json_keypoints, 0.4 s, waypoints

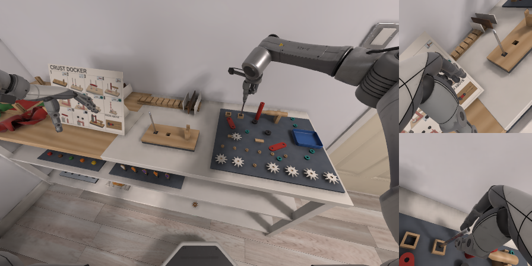R 771 -233 136, 0 0 -100, 89 -46 0, 4, tips 16 35 134, 17 64 136, 7 47 80, -11 43 72. L 525 435 203, 0 0 -100, -89 45 0, 104, tips 9 10 133, 25 -112 135, 6 -113 135, -11 -113 131. Base. Head 0 46. Camera 136 2 533, 70 0 -72, 0 -100 0
{"right": {"points": [771.3, -232.7, 255.6, 760.0, -227.3, 135.6, 781.8, -238.4, 135.5], "thumb": [16.0, 35.0, 134.1], "index": [17.2, 64.1, 135.7], "middle": [7.1, 47.2, 79.6], "ring": [-11.0, 43.1, 71.6]}, "left": {"points": [525.0, 435.3, 323.4, 469.5, 463.1, 203.5, 579.7, 407.0, 203.2], "thumb": [8.8, 9.9, 133.1], "index": [24.9, -112.5, 134.8], "middle": [6.5, -112.6, 135.3], "ring": [-11.4, -113.2, 131.3]}, "base": [0.0, 0.0, 0.000], "head": [0.002, 0.797]}

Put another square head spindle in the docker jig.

{"right": {"points": [771.2, -232.7, 255.5, 761.9, -228.3, 135.5, 779.7, -237.5, 135.5], "thumb": [16.2, 40.3, 134.1], "index": [18.5, 55.2, 135.8], "middle": [7.0, 47.5, 79.3], "ring": [-11.0, 43.1, 71.7]}, "left": {"points": [524.9, 435.1, 323.5, 469.4, 462.9, 203.6, 579.6, 406.8, 203.4]}, "base": [0.1, 0.2, 0.000], "head": [0.003, 0.797]}
